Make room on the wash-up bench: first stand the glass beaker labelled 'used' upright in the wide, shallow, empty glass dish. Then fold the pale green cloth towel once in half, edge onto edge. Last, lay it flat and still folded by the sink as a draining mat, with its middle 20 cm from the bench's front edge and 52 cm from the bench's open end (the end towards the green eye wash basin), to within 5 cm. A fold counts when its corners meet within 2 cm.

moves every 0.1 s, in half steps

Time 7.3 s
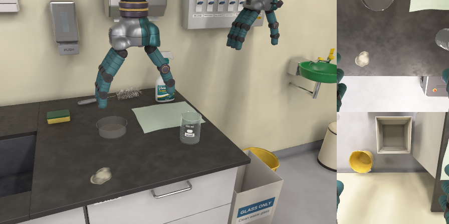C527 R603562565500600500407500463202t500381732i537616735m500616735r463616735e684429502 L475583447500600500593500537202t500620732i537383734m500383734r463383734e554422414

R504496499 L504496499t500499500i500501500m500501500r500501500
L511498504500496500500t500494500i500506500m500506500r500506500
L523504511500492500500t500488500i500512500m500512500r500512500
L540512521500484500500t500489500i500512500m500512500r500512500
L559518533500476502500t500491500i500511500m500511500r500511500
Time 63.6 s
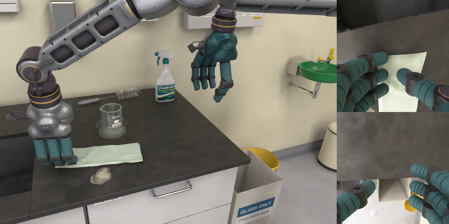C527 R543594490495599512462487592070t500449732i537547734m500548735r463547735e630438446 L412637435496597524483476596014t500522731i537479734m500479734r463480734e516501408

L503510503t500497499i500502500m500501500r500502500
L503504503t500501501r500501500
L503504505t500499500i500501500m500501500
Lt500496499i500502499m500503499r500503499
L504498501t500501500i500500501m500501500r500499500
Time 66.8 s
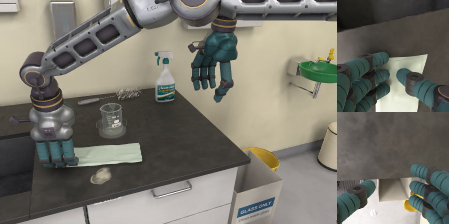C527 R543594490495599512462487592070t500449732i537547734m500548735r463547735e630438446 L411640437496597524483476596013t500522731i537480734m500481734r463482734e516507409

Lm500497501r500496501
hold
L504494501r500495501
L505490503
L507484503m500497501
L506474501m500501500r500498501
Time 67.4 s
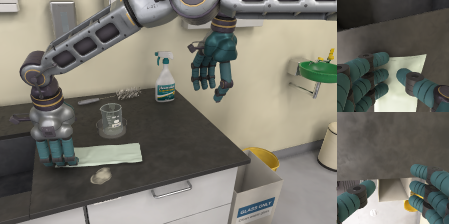C527 R543594490495599512462487592070t500449732i537547734m500548735r463547735e630438446 L411640438496597524483476596015t500522731i537480734m500479735r463478735e516505409

L504466501r500501500
L504466501r500503499
L506476501
L504486499
hold
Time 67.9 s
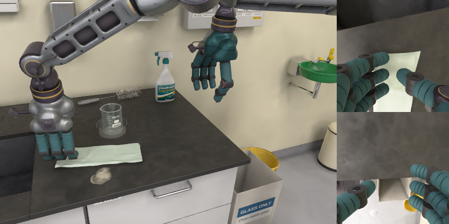C527 R543594490495599512462487592070t500449732i537547734m500548735r463547735e630438446 L411634438495597524483476596014t500522731i537480734m500480735r463480735e517500410

hold
hold
L517498492
L527502485
L531504482
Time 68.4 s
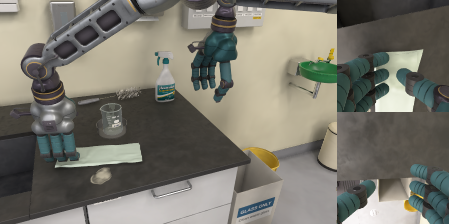C527 R543594490495599512462487592070t500449732i537547734m500548735r463547735e630438446 L414635437495597524483476596014t500522731i537481734m500480735r463480735e517496410

L527504483500498498500
L517506492
L508508500
L503508503
L503506503
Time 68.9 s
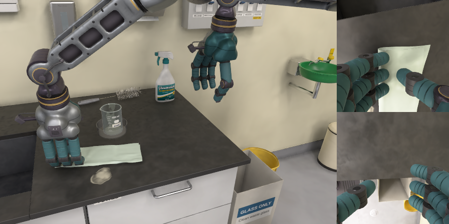C527 R543594490495599512462487592070t500449732i537547734m500548735r463547735e630438446 L417638436496597524482476595014t500522731i537481734m500480735r463480735e517495410

L503502505
L503500505
L503498503
hold
hold
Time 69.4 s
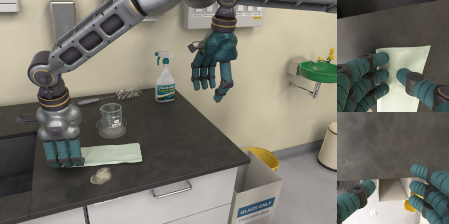C527 R543594490495599512462487592070t500449732i537547734m500548735r463547735e630438446 L417640437496597524482476595014t500522731i537481734m500480735r463480735e517497411

hold
L502496500
L502498501
L502500501
L504502501
L504502501
